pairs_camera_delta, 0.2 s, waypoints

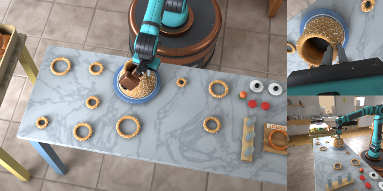R 13 -103 1693, 1 44 90, 91 36 -18, 16. Camera 1620, -1 -43 -90

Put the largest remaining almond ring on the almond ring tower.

position x=+0 y=+0 z=+3 grip=-6
